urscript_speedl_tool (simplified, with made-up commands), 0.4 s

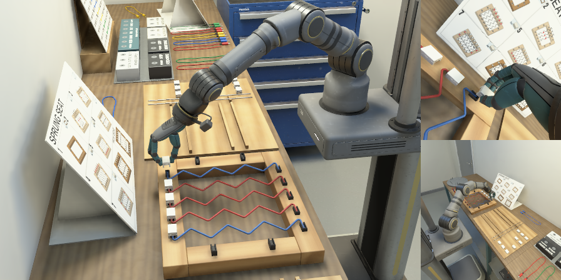R -123 666 1034, 0 100 1, -99 0 -12, 14, tips 13 27 104, 20 53 105, 6 54 105. Base. Camera 743, -1 51 86, 100 2 0

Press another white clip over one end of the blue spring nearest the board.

speedl(in_tool([0.006, 0.001, 0.010, 0.00, 0.00, 0.00]), a=5)
rq_move(255)
set_thumb([0.000, 0.000, 0.000])
set_index([0.000, 0.000, 0.000])
set_middle([0.000, 0.000, 0.000])
set_base([0.000, 0.000, 0.000])
